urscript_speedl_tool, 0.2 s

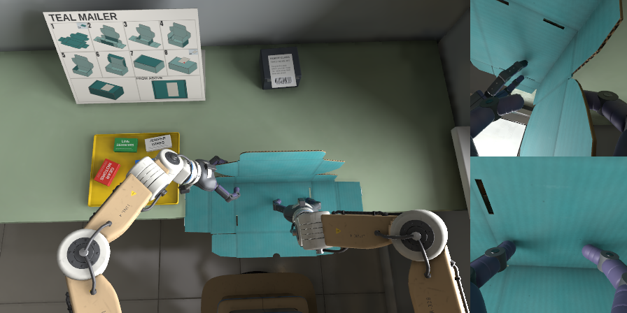R 171 1092 199, -2 89 45, -100 0 -4, 72, tips 0 -44 146, 0 45 146. L -4 1005 242, 70 72 4, -33 27 91, 49, tips 0 33 133, 0 -32 130. Base. Camera 1930, 0 96 30, 100 0 0

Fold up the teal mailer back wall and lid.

speedl(in_tool([-0.007, -0.003, 0.000, -0.02, 0.65, -0.04]), a=5) # right
rq_move(99) # right
set_thumb([0.000, 0.000, 0.000]) # right
set_index([0.000, 0.000, 0.000]) # right
speedl(in_tool([-0.006, 0.090, -0.004, -0.34, 0.20, -0.55]), a=5) # left
rq_move(156) # left
set_thumb([0.000, 0.000, 0.000]) # left
set_index([0.000, 0.000, 0.000]) # left
set_base([0.000, 0.000, 0.00])
